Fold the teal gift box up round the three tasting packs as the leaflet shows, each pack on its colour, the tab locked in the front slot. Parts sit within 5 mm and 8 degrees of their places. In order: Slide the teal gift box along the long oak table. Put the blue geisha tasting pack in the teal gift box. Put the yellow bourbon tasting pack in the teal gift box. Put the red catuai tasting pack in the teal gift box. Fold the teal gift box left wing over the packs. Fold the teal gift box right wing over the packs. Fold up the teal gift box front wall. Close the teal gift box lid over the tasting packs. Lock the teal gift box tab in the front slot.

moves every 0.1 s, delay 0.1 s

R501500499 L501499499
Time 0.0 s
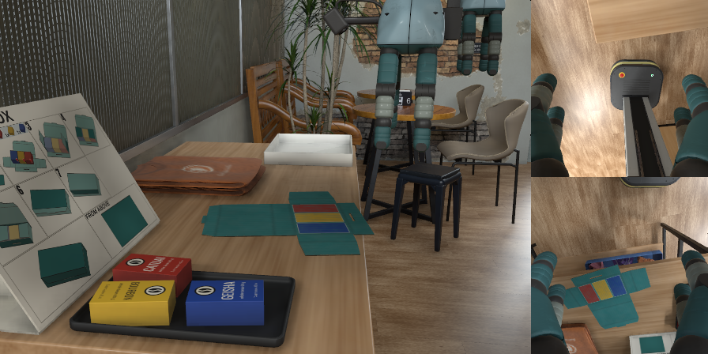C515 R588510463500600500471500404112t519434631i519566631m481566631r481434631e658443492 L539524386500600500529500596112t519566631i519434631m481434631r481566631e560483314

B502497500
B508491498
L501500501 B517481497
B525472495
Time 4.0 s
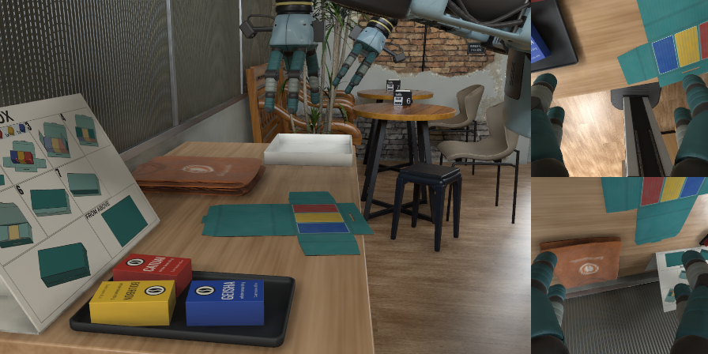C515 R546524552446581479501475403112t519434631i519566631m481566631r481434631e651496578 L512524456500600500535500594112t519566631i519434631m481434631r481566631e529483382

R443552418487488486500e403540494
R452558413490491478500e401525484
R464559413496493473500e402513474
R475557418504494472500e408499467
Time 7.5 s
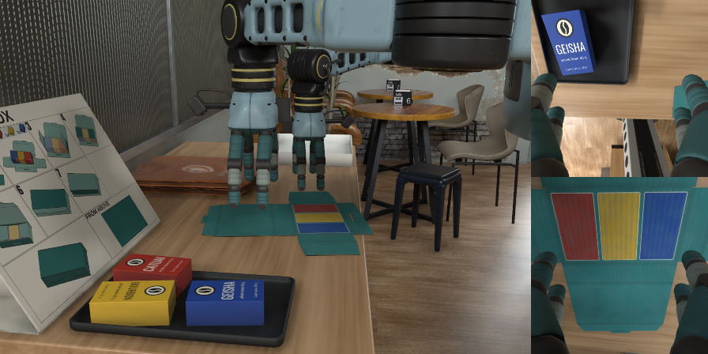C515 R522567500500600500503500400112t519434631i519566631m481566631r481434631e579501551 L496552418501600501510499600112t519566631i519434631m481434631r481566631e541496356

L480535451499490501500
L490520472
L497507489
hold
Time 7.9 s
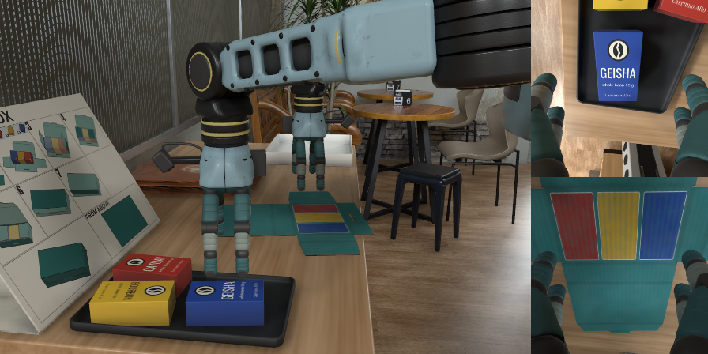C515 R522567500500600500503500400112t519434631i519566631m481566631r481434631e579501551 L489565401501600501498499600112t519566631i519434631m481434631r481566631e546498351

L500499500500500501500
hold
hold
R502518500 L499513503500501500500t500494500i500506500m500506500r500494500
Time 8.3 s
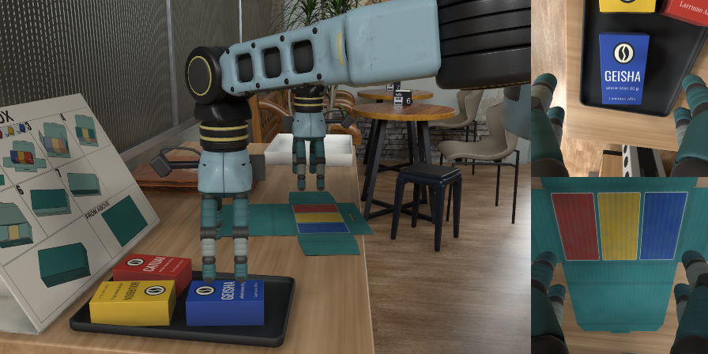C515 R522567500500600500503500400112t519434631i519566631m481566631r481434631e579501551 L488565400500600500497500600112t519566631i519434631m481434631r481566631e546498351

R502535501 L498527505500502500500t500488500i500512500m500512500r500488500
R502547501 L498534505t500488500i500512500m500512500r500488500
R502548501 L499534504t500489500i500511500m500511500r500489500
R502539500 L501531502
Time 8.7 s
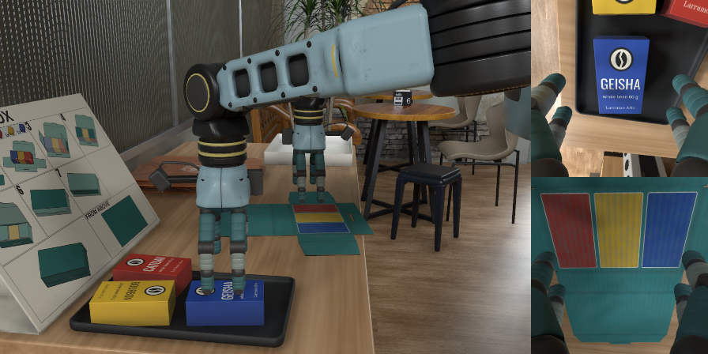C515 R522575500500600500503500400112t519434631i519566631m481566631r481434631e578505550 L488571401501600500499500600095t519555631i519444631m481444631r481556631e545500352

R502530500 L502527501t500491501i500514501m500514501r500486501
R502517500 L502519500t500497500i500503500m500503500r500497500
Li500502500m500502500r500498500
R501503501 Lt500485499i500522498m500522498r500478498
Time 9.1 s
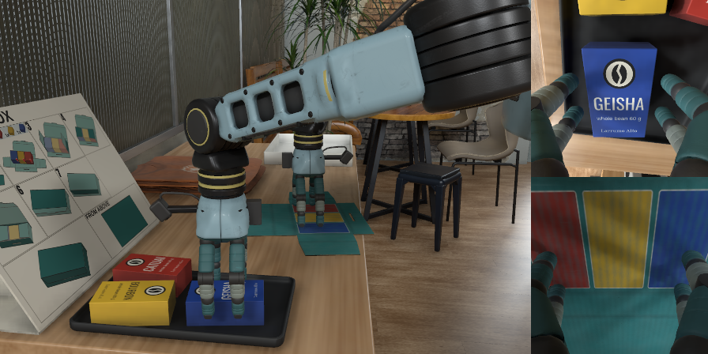C515 R522586500500600500503500400112t519434631i519566631m481566631r481434631e578510548 L487581401501600500499500600075t519546632i519455632m481455632r481545632e543503354

Lt500500499i500500499m500500499r500500499
hold
Li500489499m500489499r500510499
Lt500503500i500495500m500495500r500505500
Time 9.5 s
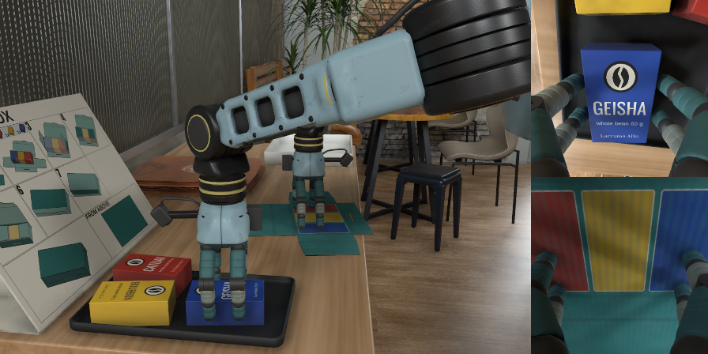C515 R522587500500600500503500400112t519434631i519566631m481566631r481434631e578510548 L487582401500600500499500600068t519543631i519459631m481459631r481541631e543503354

hold
L502498501
hold
hold
hold
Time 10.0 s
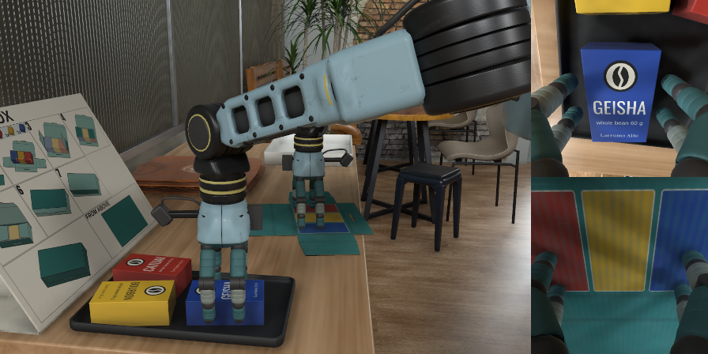C515 R522587500500600500503500400112t519434631i519566631m481566631r481434631e578510548 L488582401500600500499500600076t519546631i519454631m481454631r481547631e543503354

L501498501t500494500i500506500m500506500r500494500
R501502500r500499500 Lt500488500i500512500m500512500r500488500
L501497501t500488500
R502503500 L501494501t500498500i500502500m500502500r500498500
R507503500500502500500 L501481500t500495499i500508499m500508499r500492499
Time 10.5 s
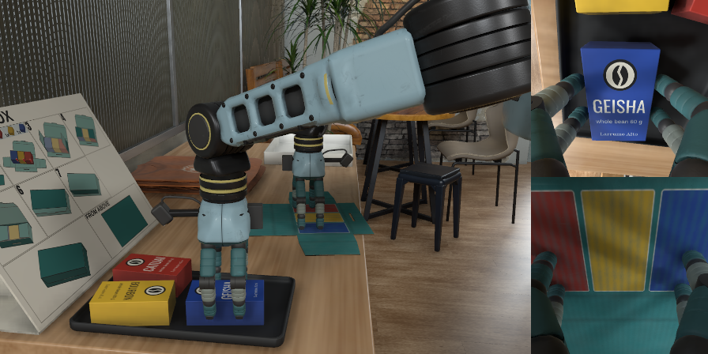C515 R522587500500600500503500400112t519434631i519566631m481566631r481434631e578510548 L488581401500600500499500600058t519537631i519462631m481462631r481538631e543503354

R513502499500504500500 L503467502t500490499i500517498m500516498r500484498
R518502499500506500500 L512457511500501500500t500486498i500521496m500520496r500480496
R521502499500506500500r500501500 L524454523500502500500
R521502499500506499500 L539462538500504500500t500488498
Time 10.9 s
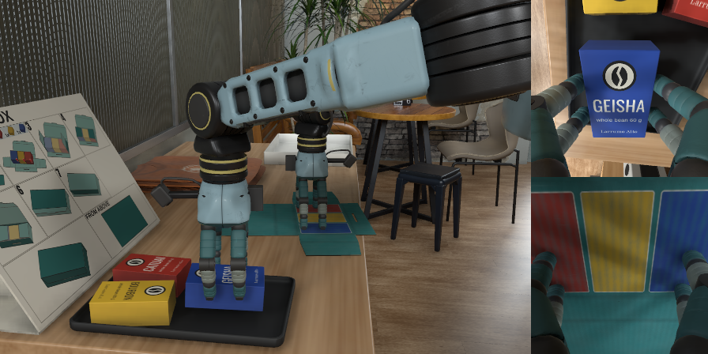C515 R524587500500600500500500400112t518434631i519566631m481566631r481433631e579510550 L488574402500600500499500600055t519535631i519464631m481464631r481535631e545501352

R521502499500506499500 L551473550499505500500r500482497
R520502498500507499500 L560486558499506499500e488495512
R521502498500507500500r500501500 L564495563500506499500
R521502498500507500500 L566500564500507499500
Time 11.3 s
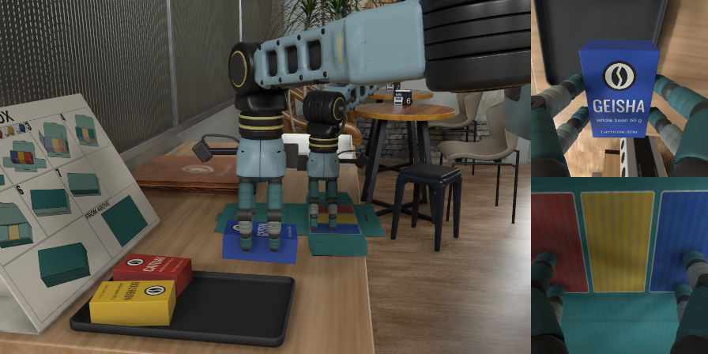C515 R530587499500600500493500400112t518434631i519567631m481567631r481433631e581510553 L501564416499600500504500600054t519535631i519464631m481464631r481535631e544499353

R521502498500506500500 L567502565500507499500
R520502498i500499500 L567506565500507499500
R518502498i500499501m500499501 L564510561501506499500
R513502499500501499500i500498501 L547509545
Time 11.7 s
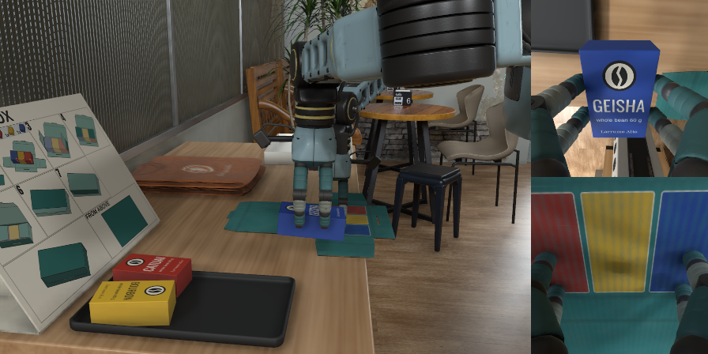C515 R536587498499600500486500401112t518434631i519567631m481567631r481434631e583510555 L521564436499600499511501599054t519535631i519464631m481464631r481535631e536499362

L529506526
Rr500501501
hold
Rt501501500m500498500
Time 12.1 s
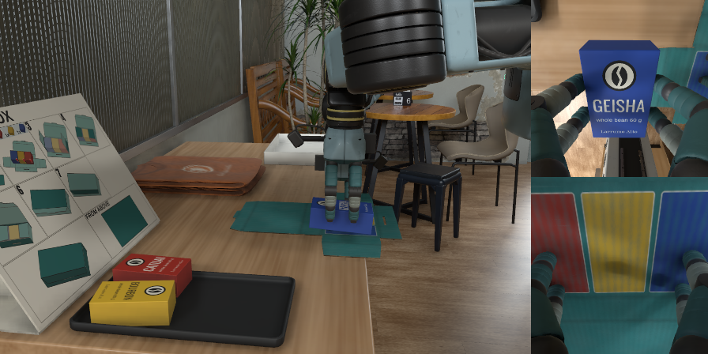C515 R539587498500600500485500401112t518434631i519567631m481567631r481434631e584510556 L532567448500600500514500599054t519535631i519464631m481464631r481535631e531501372

hold
R503501500 L502499502
R504493503t500501501 L504499506
R505483508r500502501 L506500512
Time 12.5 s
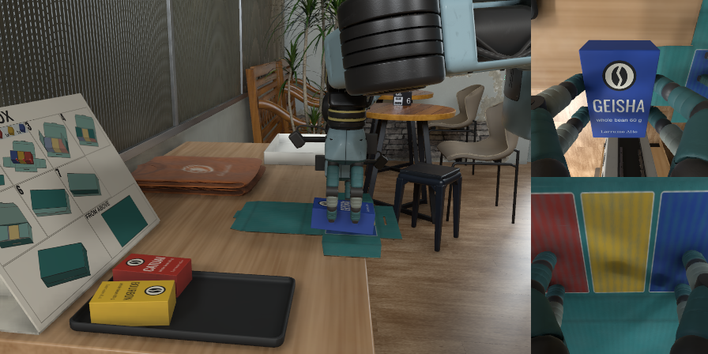C515 R539587498500600500485500401112t519434631i519566631m481566631r481433631e584510556 L533567448500600500514500599054t519535631i519464631m481464631r481535631e531501372

R509474523 L508500517e493499519
R513469538t500499500i500500499m500501500r500500499 L509501520e492499522
R515469551m500501500r500499499 L510501520
R514472558i500501500e539481532 L511501520
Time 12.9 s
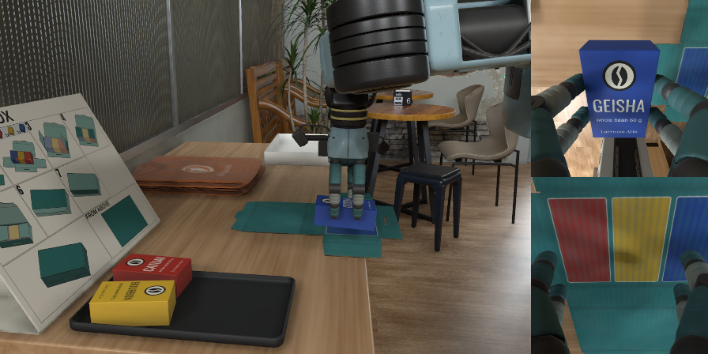C515 R541579506500600500485500401112t519434632i519565631m481566631r481435631e588507561 L535567453500600500515500599054t519535631i519464631m481464631r481535631e529501377

R512475563i500501500 L510500520
R509478566 L510500520
R508479568 L509501519
R507481567 L510501522
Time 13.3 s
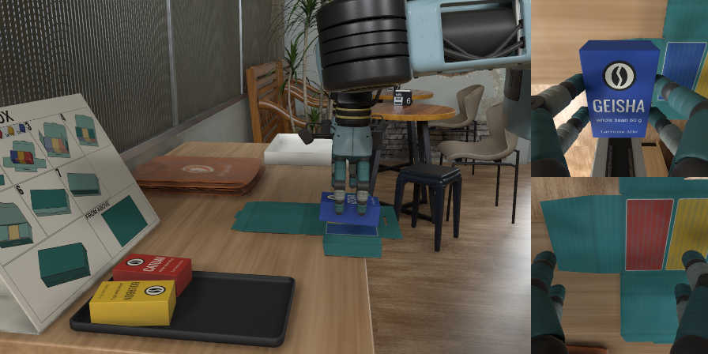C515 R544572525500600500485500401112t519433631i519566631m481566631r481434631e602501571 L538567459500600500514500599054t519535631i519464631m481464631r481535631e527502384

R503484557 L510502534
R499488544 L511504548
R495491534 L510508555500500498500
R494493529 L509513553500500496500
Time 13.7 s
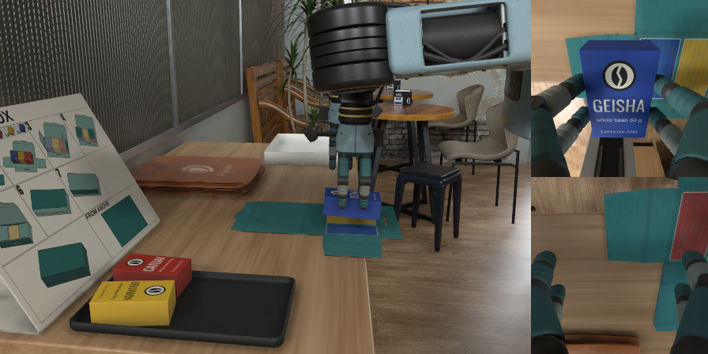C515 R545567543500600499486499401112t519433631i519566631m481566631r481434631e612499576 L540568471500600500515500599054t519535631i519464631m481464631r481535631e525503394

R493493527 L506522537500500495500
R493493526 L504529520500500496500
R493493526 L502530507501500497500
R493493524 L501526500
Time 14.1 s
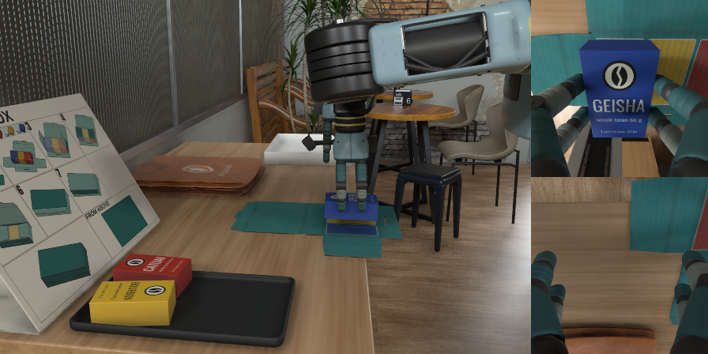C515 R542565552500600500486500401112t519433631i519566631m481566631r481434631e614498577 L542575483505600498515501599054t519535631i519464631m481464631r481535631e526508408

R496495517 L501517499
R498497510
L501503499
hold
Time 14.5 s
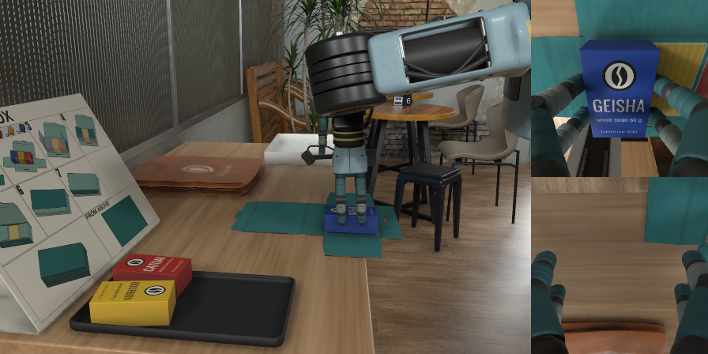C515 R541564558500600500485500401112t519433631i519566631m481566631r481434631e614498577 L542581483506600499514500599054t519535631i519464631m481464631r481535631e527511409

hold
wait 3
R500499497 L500500497
hold
hold
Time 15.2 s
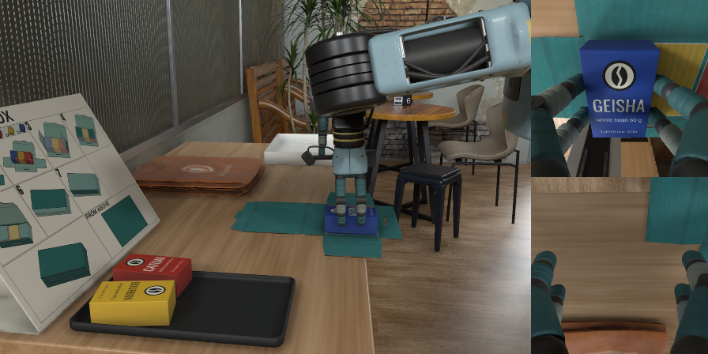C515 R541564558500600500485500401112t519433631i519566631m481566631r481434631e614498577 L542581483506600500514500599054t519535631i519464631m481464631r481535631e527511409

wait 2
Lt500491499i500514498m500514498r500486498
Lt500497500i500505500m500505500r500495500
Lt500501500i500499500m500499500r500501500
Lt500503500i500497500m500497500r500503500
Lt500505500i500495500m500495500r500505500
Lt500517500i500483500m500483500r500517500
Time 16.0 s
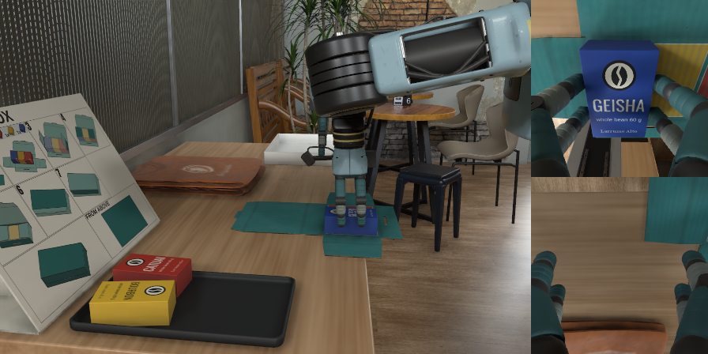C515 R540564558500600500485500401112t519433631i519566631m481566631r481434631e614498577 L542581482506600500514500599059t519537631i519462631m481462631r481537631e527511408

Lt500526500i500474500m500474500r500527500
Lt500523500i500477500m500477500r500524500
Li500486499m500486499
hold
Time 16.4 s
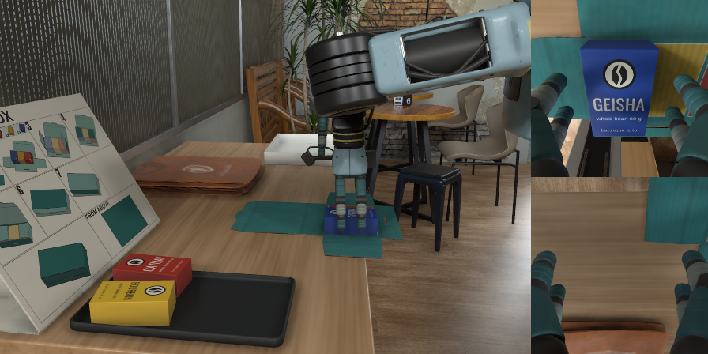C515 R540564558500600500485500401112t519433631i519566631m481566631r481434631e614498577 L542581482506600500514500599106t519562631i519439632m481440632r481561632e527511408

L501496499
L501480499
L498463496500498501500
L483458482500489503500
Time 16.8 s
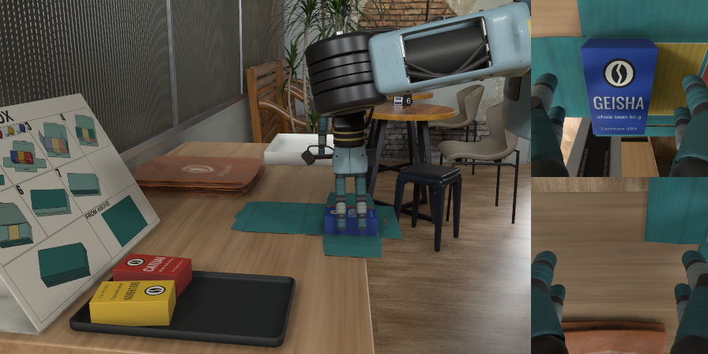C515 R540564558500600500485500401112t519433631i519566631m481566631r481434631e614498577 L542580482506600499515500599112t519566631i519434631m481435631r481566631e527511408

L466464466500479506500
L449475450500469506500e498481447
L439484441499463504500
L434492436499460501500
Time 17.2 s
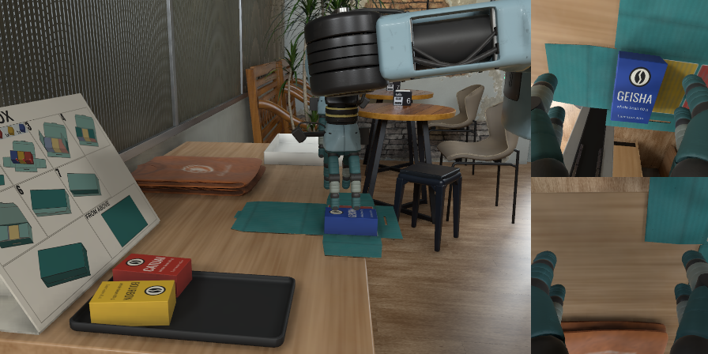C515 R540564558500600500485500401112t519433631i519566631m481566631r481434631e614498577 L534568475501600501497499600112t519566631i519434631m481434631r481566631e525504398

L432497434499459500500
L431500433499458500500
L431501433499458500500
L431501433500458500500
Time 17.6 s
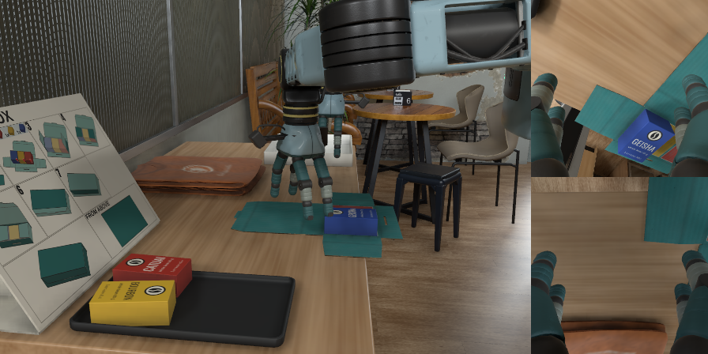C515 R540564558500600500485500401112t519433631i519566631m481566631r481434631e614498577 L513566455500600501455500589112t519566631i519434631m481434631r481566631e528502380

L431502433500459501500
L431502433499459501500
L431502433499459501500e505499490
L431501433499458501500e501498498
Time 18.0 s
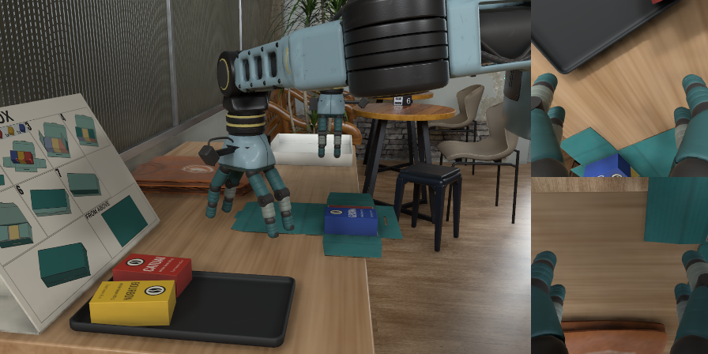C515 R540564557500600500485500401112t519433631i519566631m481566631r481434631e614498577 L491567434501600501421500561112t519566631i519434631m481434631r481566631e532502370

R501500500 L431501432499458501500e496499507
L431501432499458501500
L435501436499461501500
L453500453499471501500
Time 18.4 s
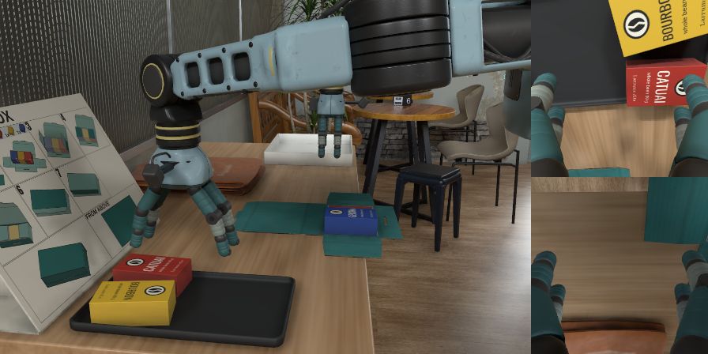C515 R540564557500600500485500401112t519433631i519566631m481566631r481434631e614498577 L469568413501600501402501520112t519566631i519434631m481434631r481566631e532502370

hold
hold
hold
hold
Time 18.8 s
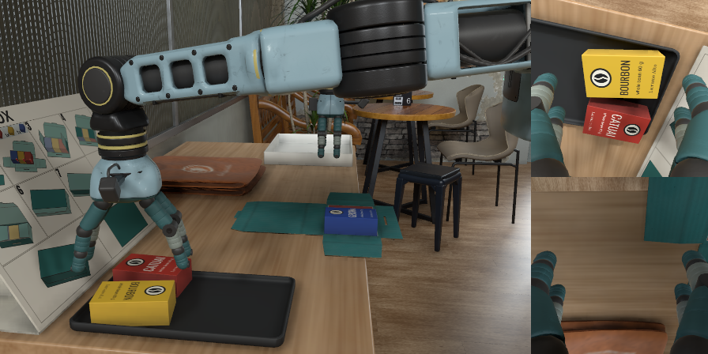C515 R540564557500600500485500401112t519433631i519566631m481566631r481434631e614498577 L457568401501600501400501495112t519566631i519434631m481434631r481566631e529503377

hold
L499516499500501501500
L498531499500502501500
L499541499
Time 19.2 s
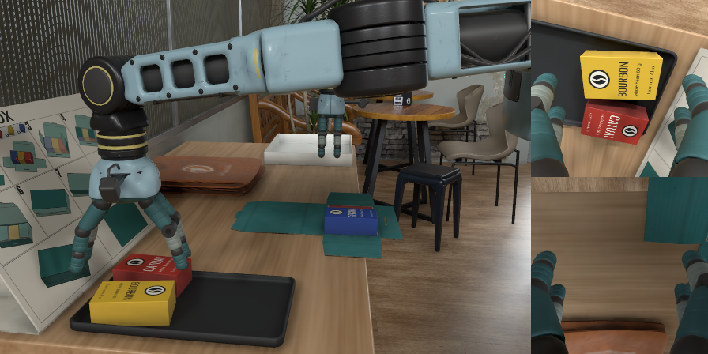C515 R540564558500600500485500401112t519433631i519566631m481566631r481434631e614498577 L457569401500600500400500495112t519566631i519434631m481434631r481566631e529503377

L500540500
L501529500
hold
hold
